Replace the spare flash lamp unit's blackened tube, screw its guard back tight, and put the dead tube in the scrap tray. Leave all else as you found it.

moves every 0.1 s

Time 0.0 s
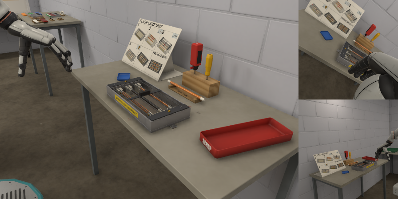C527 R399576470503600494590500545136t521485675i530648677m506649678r482650673l460647646e275480450

hold
B503499500
B510497500
R501500500 B520494500
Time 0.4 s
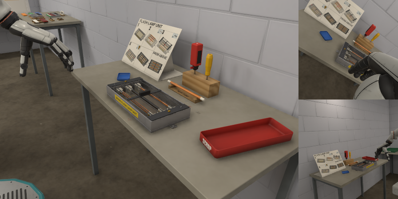C527 R402576470503600494590500545136t521485675i530648677m506649678r482650673l460647646e276480450

B531490500
B540487500
B548485500
B554483500
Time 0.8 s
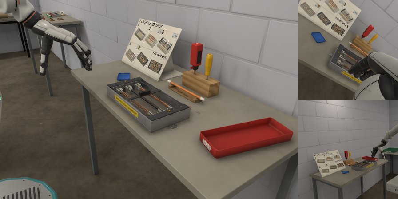C527 R421576474503600494590500545136t521485675i530648677m506649678r482650673l460647646e294480453

B558482500
B562481500
B564480500
B564480500
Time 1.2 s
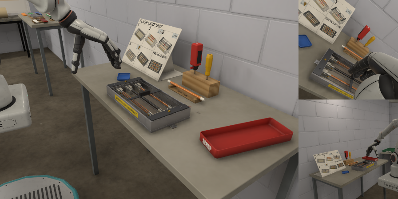C527 R450576479503600494590500545136t521485675i530648677m506649678r482650673l460647646e321480458

B560481500
B557482499
B552484499
B546486500
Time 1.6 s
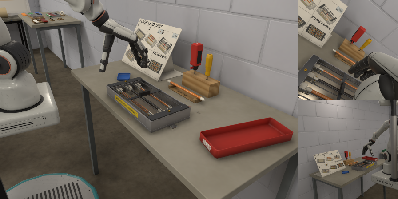C527 R475577483503600494590500544136t521485675i530648677m506649678r482650673l460647646e348480463

B538489500
B529491500
B518494500
B508497500
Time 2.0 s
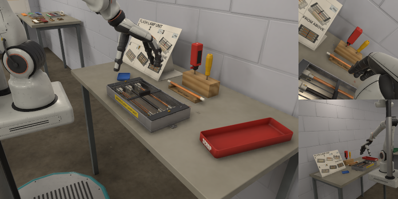C527 R486577485502600494590500544136t521485675i530648677m506649678r482650673l460647646e361480465

hold
hold
hold
hold
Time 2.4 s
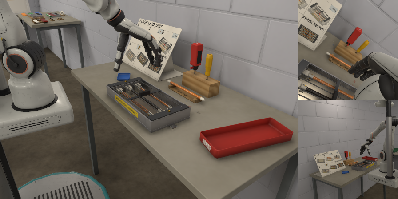C527 R486576485503600494590500544136t521485675i530648677m506649678r482650673l460647646e361480465

R514497504501499498500
R529493509503499496500
R542491513504499494500
R549489515504498492500
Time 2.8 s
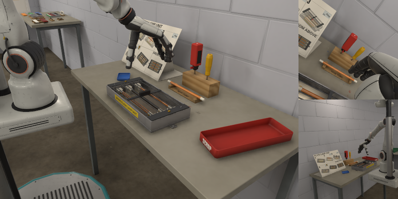C527 R500573490509600498588493546136t521484675i530648677m506649678r482650673l460647646e371478465

R552488517504498491500
R554488518505499491500
R556491518506499490500
R556495517506498490500
